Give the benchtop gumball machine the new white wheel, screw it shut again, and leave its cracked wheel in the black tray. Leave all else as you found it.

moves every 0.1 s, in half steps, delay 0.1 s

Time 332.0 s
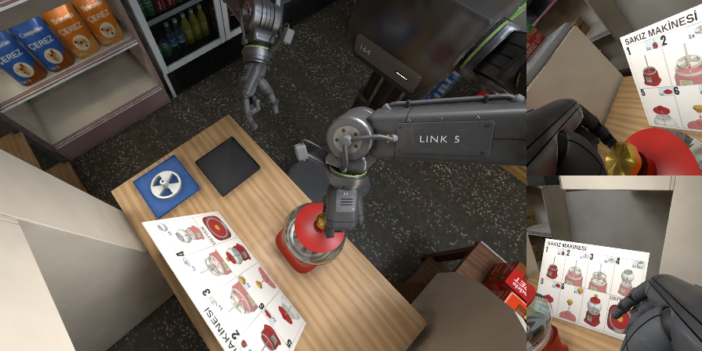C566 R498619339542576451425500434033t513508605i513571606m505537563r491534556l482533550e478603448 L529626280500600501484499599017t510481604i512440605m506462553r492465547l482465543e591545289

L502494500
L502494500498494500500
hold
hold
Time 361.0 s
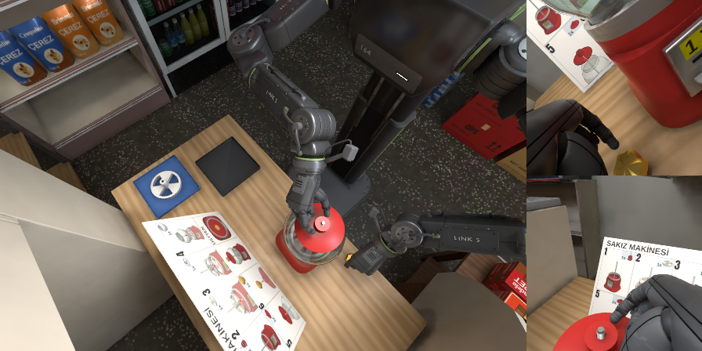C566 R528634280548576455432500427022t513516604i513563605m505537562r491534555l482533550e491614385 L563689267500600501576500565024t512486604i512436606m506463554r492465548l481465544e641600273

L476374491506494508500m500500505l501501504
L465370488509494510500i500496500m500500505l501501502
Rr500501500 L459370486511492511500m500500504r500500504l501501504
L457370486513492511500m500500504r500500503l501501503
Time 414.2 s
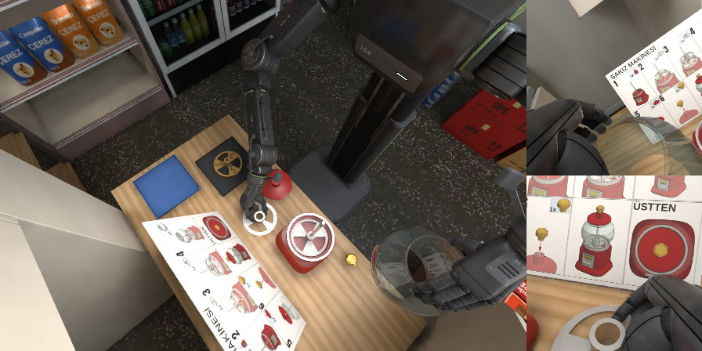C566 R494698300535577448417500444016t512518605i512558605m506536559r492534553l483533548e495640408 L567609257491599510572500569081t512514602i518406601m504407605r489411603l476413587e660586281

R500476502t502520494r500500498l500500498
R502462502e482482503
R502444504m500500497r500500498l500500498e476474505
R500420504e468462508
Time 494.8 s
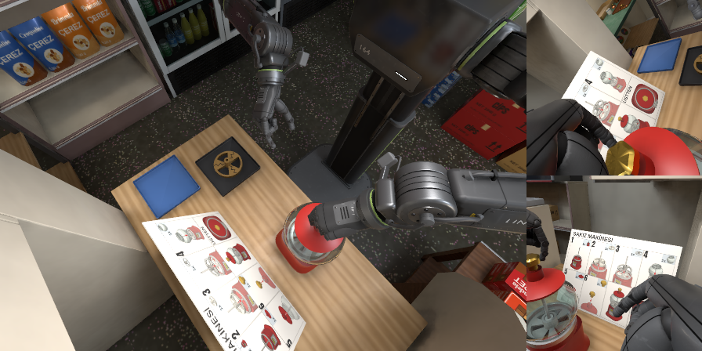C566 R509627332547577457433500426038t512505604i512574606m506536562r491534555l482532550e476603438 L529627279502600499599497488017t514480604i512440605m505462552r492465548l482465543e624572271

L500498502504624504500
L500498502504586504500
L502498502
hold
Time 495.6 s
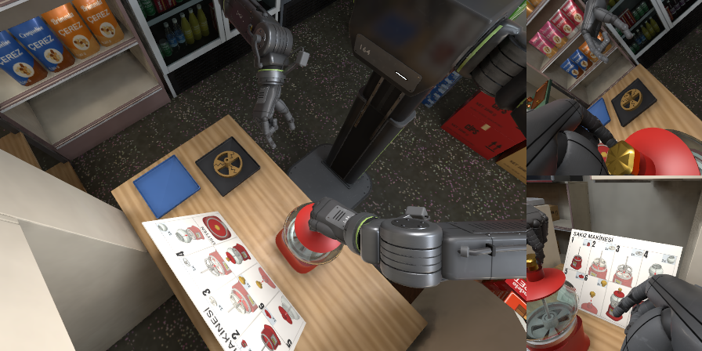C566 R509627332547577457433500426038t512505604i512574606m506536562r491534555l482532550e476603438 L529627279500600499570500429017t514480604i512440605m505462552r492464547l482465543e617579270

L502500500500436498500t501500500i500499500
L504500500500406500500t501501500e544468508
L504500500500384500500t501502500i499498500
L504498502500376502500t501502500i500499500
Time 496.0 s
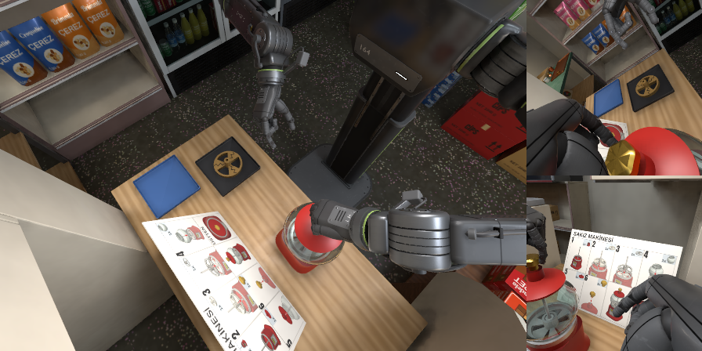C566 R509627332547577457433500426038t512505604i512574606m506536562r491534555l482532550e476603438 L529627279501600499589498454019t513482605i512437605m505462552r492464547l482465543e622576270

L502496504500374504500t500504500i500497500
L500496506498374504500t500506500i501494500m500501504r500500501l501502502
L500496504498374504500t499506500m500502506r500502505l500501502
L498496502496380504500i500498500m500501507r500501504l500502505e432462510
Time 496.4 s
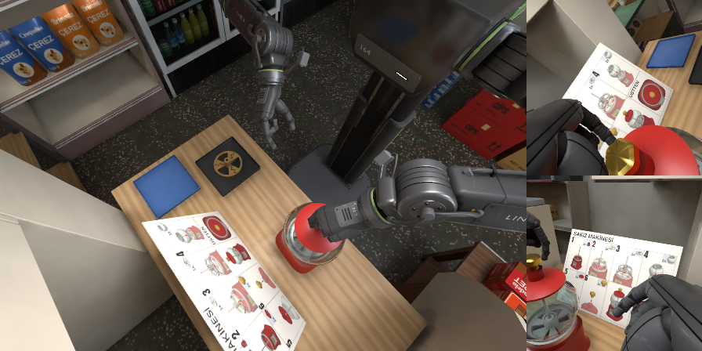C566 R509627332547577457433500426038t512505604i512574606m506536562r491534555l482532550e476603438 L530627279502600501594498535026t513486605i512433605m505463554r492464548l482466544e622567272

L498494500496414504500i500501500m500500505l500501503
L500496500496454502500m500500504r500501503
L502498502m500500503l501500501
Lr500501503l501500501
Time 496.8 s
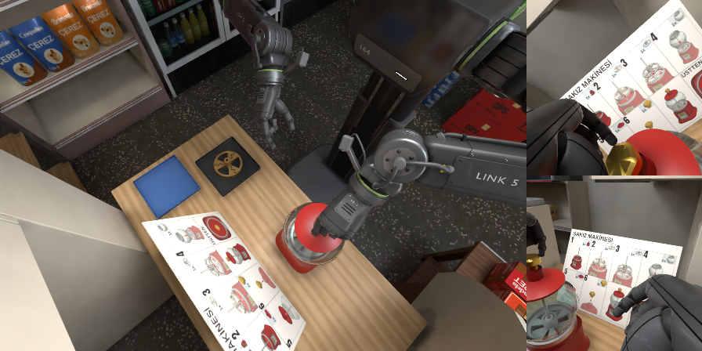C566 R508627332547577457433500426038t512505604i512574606m506536562r491534555l482532550e476603438 L529627279500600500568500573029t513489605i512432605m505464560r492466552l482467547e616564273

Ll500500501
Ll500500502
Lr500500501
Lt500497500i500503500
Lt500495500i500505500
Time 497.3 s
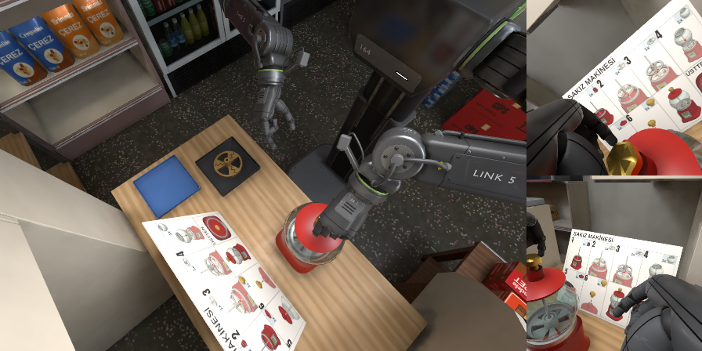C566 R509627332547577457433500426038t512505604i512574606m506536562r491534555l482532550e476603438 L529627279500600499567501574029t513489605i512432605m505464562r492467555l482467550e615564273

Li500505500
Lt499495500i500506500
Lt499496500i500506500
Lt500496500i500506500
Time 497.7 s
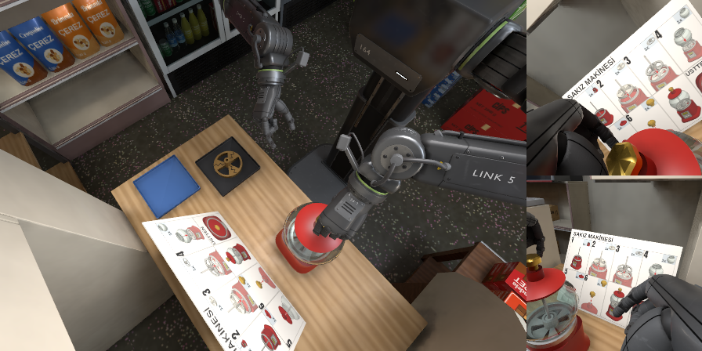C566 R509627332547577457433500426038t512505604i512574606m506536562r491534555l482532550e476603438 L529627279500600499567501574021t513484605i512439606m505464562r492467555l482467550e615564273

Lt500499500i500502500
Lt501492499i501508498m500500499r500500499l500500499
Lt501485497i502515496m500500497r500500498l500500498
Lt502481495i503518494r500500497l501500498
L502498502500502500500i503517495m500500497l501499498
L502498502500512500500t502481495i503519495m500500497r500500498l501499498
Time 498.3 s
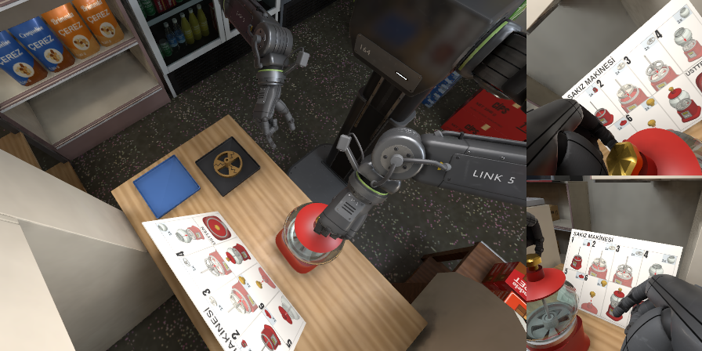C566 R509627332547577457433500426038t512505604i512574606m506536562r491534555l482532550e476603438 L529627279500600499567500574017t512482604i513441605m506464559r492467553l482467548e616564273

L500498502500530500500r500500498
L500498504500568498500m500500497r500500498l500500498
L500498504500598498500r500500498l500500498
L500498502500600500500e546526494
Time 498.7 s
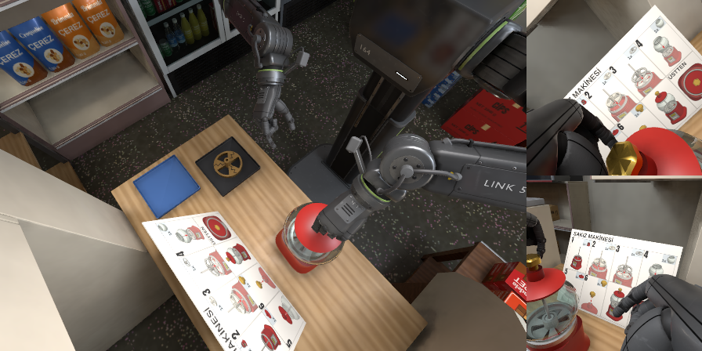C566 R509627331547577457433500426038t512505604i512574606m506536562r491534555l482532550e476603438 L529627279502600500588499548017t512481604i513441606m506464556r492467551l482466545e621567272

L502498502500586502500m500500498r500500498l500500498
L502498504500570502500
L502498504502564502500
L502498504502562502500t501483496m500499499r500499499l500499499
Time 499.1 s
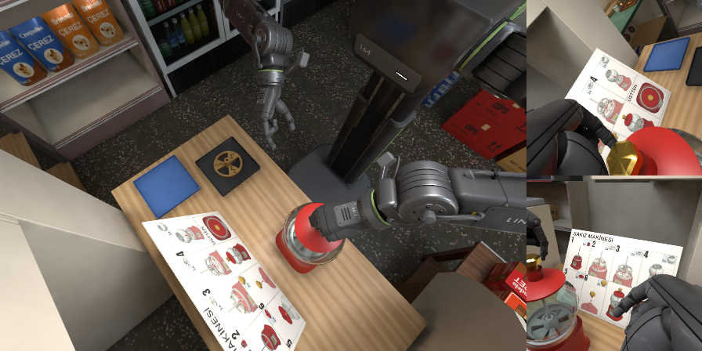C566 R509627332547577457433500426038t512505604i512574606m506536562r491534555l482532550e476603438 L529627279501600499600499503017t513481604i513441606m506464554r492467549l482466544e626570272

L502498504502562500500
L502498506500562500500e484516495
L502498506500562500500
L502498506500562500500i503520494m500499499r499499499
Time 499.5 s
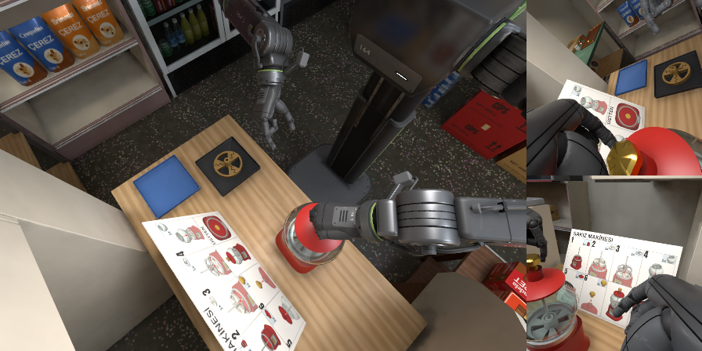C566 R509627331547577457433500426038t512505604i512574606m506536562r491534555l482532550e476603438 L529627279500600499594500467017t513481604i513440606m506463553r492466548l482465543e624574271

L504498506502562500500
L504498504502562498500
L504498504500558498500
L504498506500542500500
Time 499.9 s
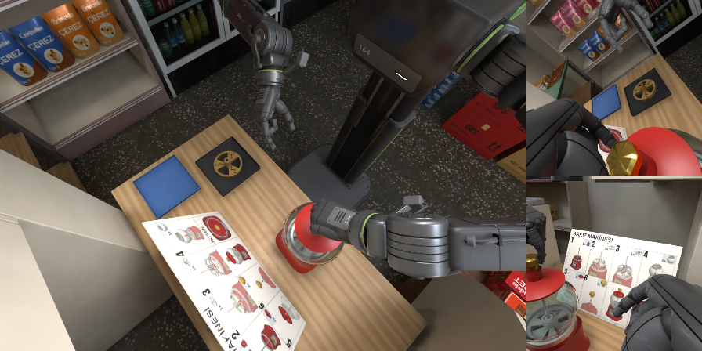C566 R508627332547577457433500426038t512505604i512574606m506536562r491534555l482532550e476603438 L528627279500600500577500436017t514481604i512440606m506462552r491465547l482465543e619577270

hold
hold
hold
hold
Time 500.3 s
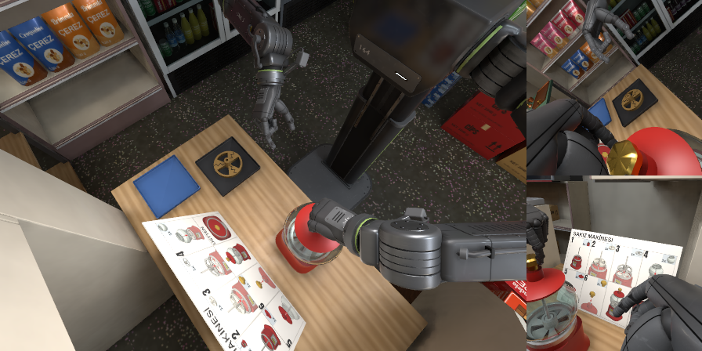C566 R509627332547577457433500426038t512505604i512574606m506536562r491534555l482532550e476603438 L528627279499600500570501429017t514481605i512440606m506462552r491465547l482465543e617578270

L502498504500500500500t499483496r500499499
hold
hold
L504498504
L502498502500500500500
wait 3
Lt498484495i503519494
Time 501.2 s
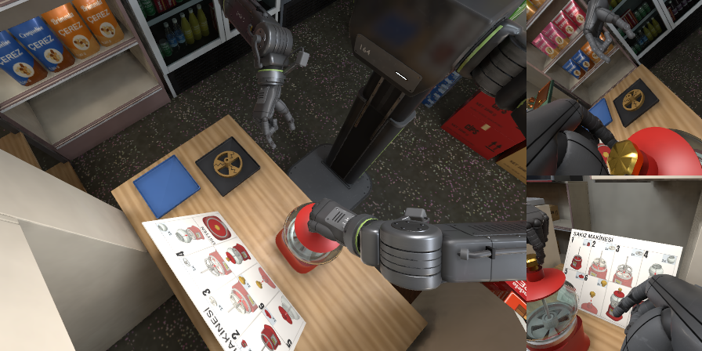C566 R509627332547577457433500426038t512505604i512574606m506536562r491534555l482532550e476603438 L528627279499600500570501429017t514481605i513440606m506462552r491464547l482465543e617579270

L504498504500502498500t499492498i501509498
L506498506500504496500t500501500i500499500
hold
L506494504500500498500t500502500i500499500
L504474504i501499500
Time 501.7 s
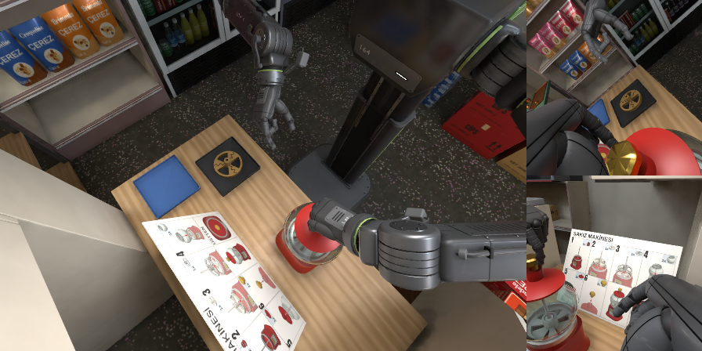C566 R509627332547577457433500426038t512505604i512574606m506536562r491534555l482532550e476603438 L529627279500600500570500428021t514483605i512438606m506462552r491464547l482465543e617578270

L502452502500496500500t501503500i501498500
L500444500504486502500t500508500i501492500m500501504r500502502l500502502
L498450496510472501500t499513500i500487499m500502506r500502505l500502505
L498466494514462501500t499515500i500486499m500501507r500501504
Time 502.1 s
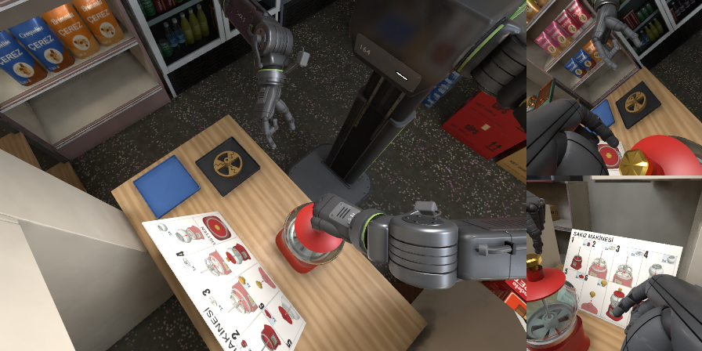C566 R509627332547577457433500426038t512505604i512574606m506536562r491534555l482532550e476603438 L529619279500600502575502434031t514490605i513430606m506463556r492466549l482467545e618576270

L498478494516458501500m500501506r500499504l500500502e524490503
L498486494516456501500i500496500r500500504l501500501
L498490496516456501500l501500501
L498492494516456501500m500500501
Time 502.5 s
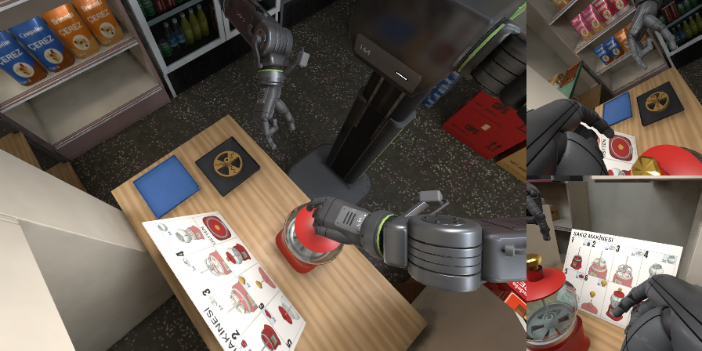C566 R509627332547577457433500426038t512505604i512574606m506536562r491534555l482532550e476603438 L528616278498599512589507456045t513501605i513421605m506464561r492466554l482467548e622575270

L498492496516458503500r500500502l500500501
L498492494514458503500r500500501l500500502
L498492496514456503500
L498490496516456501500
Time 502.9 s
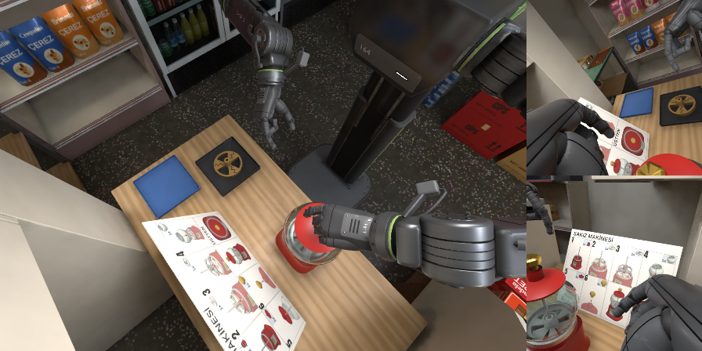C566 R509627332547577457433500426038t512505604i512574606m506536562r491534555l482532550e476603438 L527615277492598520597511481046t513501605i513421605m505464562r492466555l482467550e627575271

L498490496516456501500
L498492496516458501500e516486505
L498492494516458503500
L498492496516456503500
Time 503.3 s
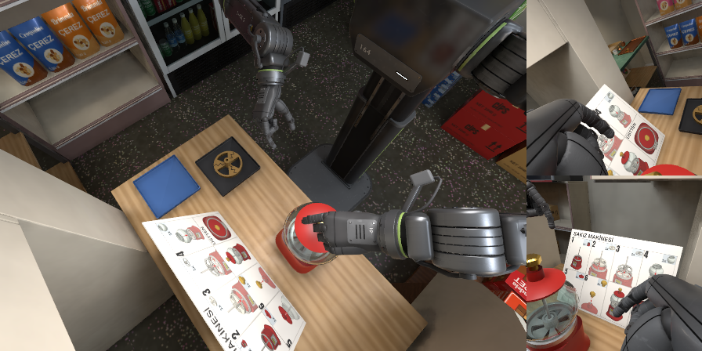C566 R509627332547577457433500426038t512505604i512574606m506536562r491534555l482532550e476603438 L526613276485595526599513508046t513501605i513421605m505464562r492466555l482467550e630573271

L500492496516456501500
L500492496514456501500
L498492496514456501500
L498490496516456501500
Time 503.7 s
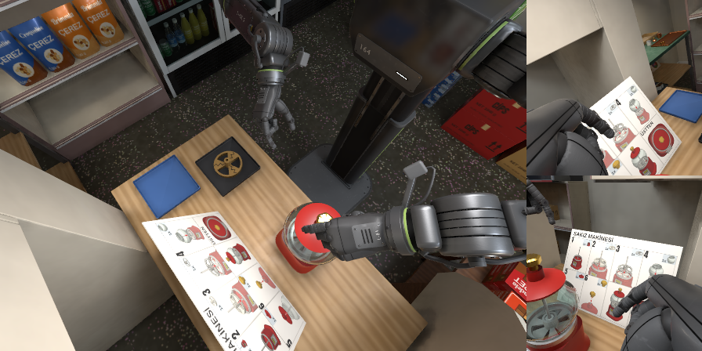C566 R509627332547577457433500426038t512505604i512574606m506536562r491534555l482532550e476603438 L525612275477593530593512535046t513501605i513421605m505464562r492466555l482467550e632571272

L498490498516456501500
L498492498516456501500
L498492498516456503500
L498492496516456503500
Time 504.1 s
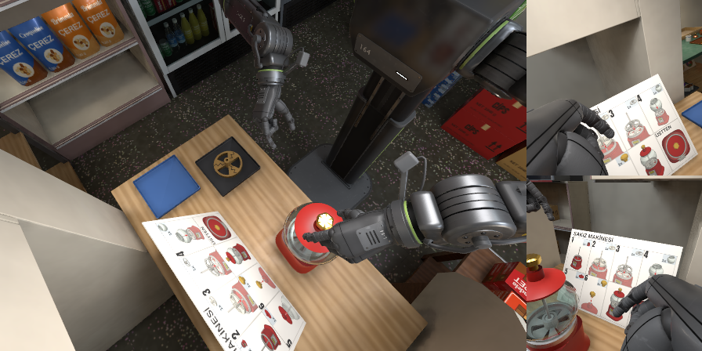C566 R509627332547577457433500426038t512505604i512574606m506536562r491534555l482532550e476603438 L525611274468589532581508559046t513501605i513421605m506464562r492466555l482467550e633569273

L498490496514458503500
L498492498514462501500
L498492498512466501500
L500494500510472499500
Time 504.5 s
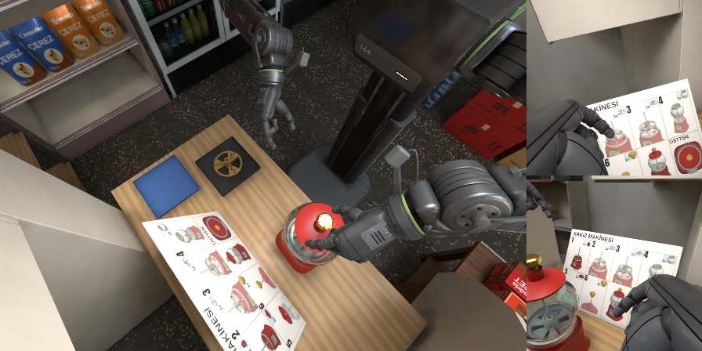C566 R509627332547577457433500426038t512505604i512574606m506536562r491534555l482532550e476603438 L524609273460586531564503576046t513501605i513421605m506464562r492466555l482467550e633568273

L500496500506478500500
L500496502504488500500
L500498502
hold
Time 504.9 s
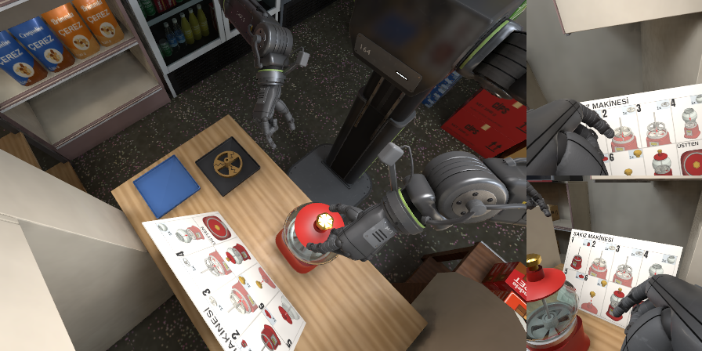C566 R509627332547577457433500426038t512505604i512574606m506536562r491534555l482532550e476603438 L523609273457585530557500582046t513501605i513421605m505464562r492466555l482467550e632567273

hold
L515492489t500505500i500494500
L531484474t499508499i500492499
L550474453i500493499
L563468439t500504499
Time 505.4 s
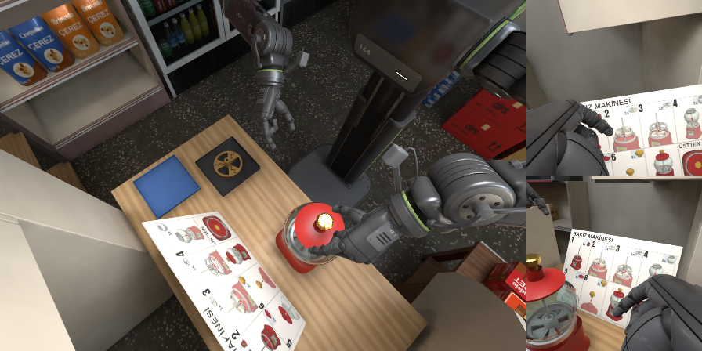C566 R509627332547577457433500426038t512505604i512574606m506536562r491534555l482532550e476603438 L526607270457585530557500582054t513506604i513415605m506464562r492466555l482467550e636569274

L570464430
L572464428
L567466434
L559470445
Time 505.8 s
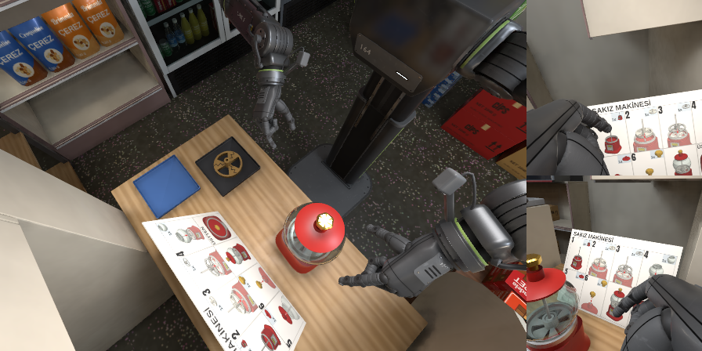C566 R509627332547577457433500426038t512505604i512574606m506536562r491534555l482532550e476603438 L536602259457585530557500582058t513509604i513413604m505464562r492466555l482467550e644573275

L546476458
L534482470
L519488483
hold
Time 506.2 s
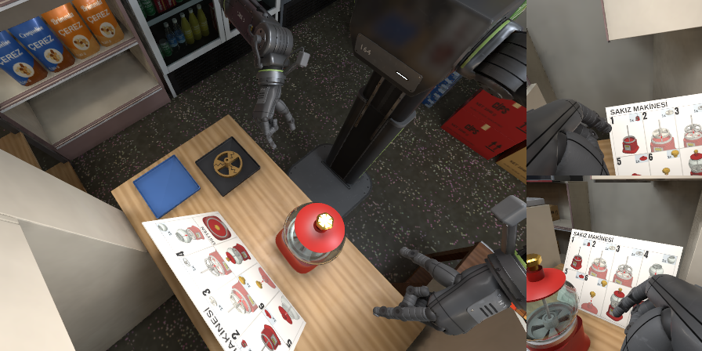C566 R509627331547577457433500426038t512505604i512574606m506536562r491534555l482532550e476603438 L546598250457585530557500582058t513509604i513413604m505464562r492466555l482467550e650577277

hold
hold
hold
hold
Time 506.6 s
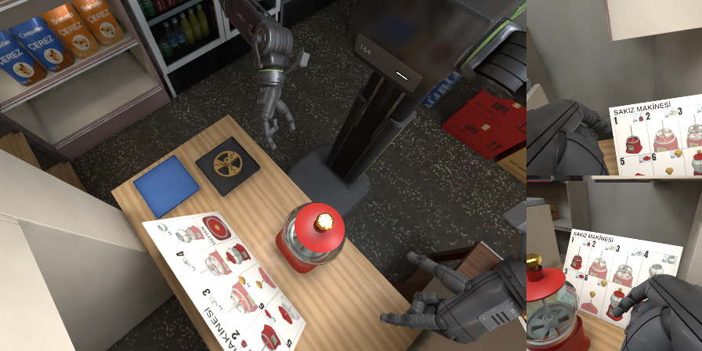C566 R509627331547577457433500426038t512505604i512574606m506536562r491534555l482532550e476603438 L546597249457585530557500582058t513509604i513413604m505464562r492466555l482467550e650577277

hold
hold
hold
hold
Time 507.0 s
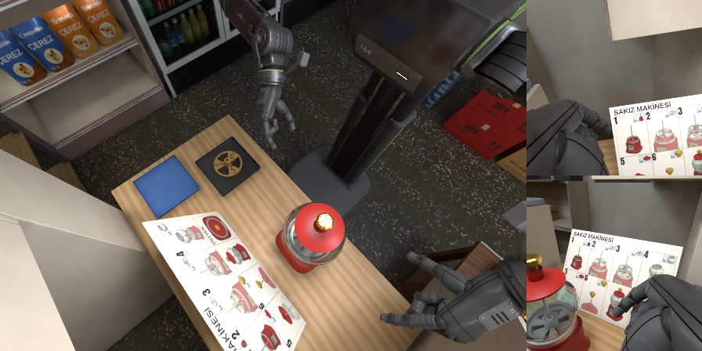C566 R509627331547577457433500426038t512505604i512574606m506536562r491534555l482532550e476603438 L546597249457585530557500582058t513509604i513413604m505464562r492466555l482467550e650577277

hold
hold
hold
hold
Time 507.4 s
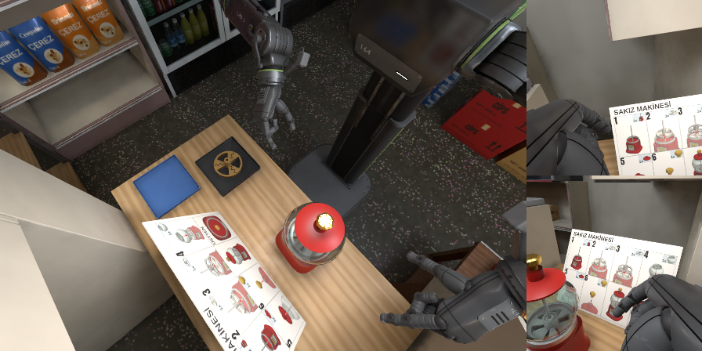C566 R509627331547577457433500426038t512505604i512574606m506536562r491534555l482532550e476603438 L546597249457585530557500582058t513509604i513413604m505464562r492466555l482467550e650577277

done
